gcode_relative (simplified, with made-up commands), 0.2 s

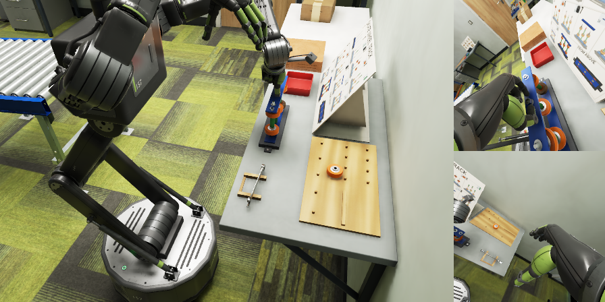R 405 -135 1282, 0 0 -100, 100 0 0, 96, tips 15 -12 123, 21 106 124, 4 106 125, -13 107 122, -28 104 102. L 458 210 945, 0 0 -100, 17 -99 0, 12, tips 17 -27 106, 18 -65 108, 7 -44 67, -10 -42 59, -22 -40 54. Base. Camera 595 -816 1599, -22 71 -67, 96 27 -3

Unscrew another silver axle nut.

T2 G91 G1 X0.0 Y0.0 Z0.0 A0.0 B0.0 C0.0 S11.0
T2 M100 (thumb) 0.2 -2.7 0.1
T2 M100 (middle) 0.0 0.0 2.7
T2 M100 (ring) 1.1 2.4 2.0
T2 M100 (little) 0.0 0.6 1.6
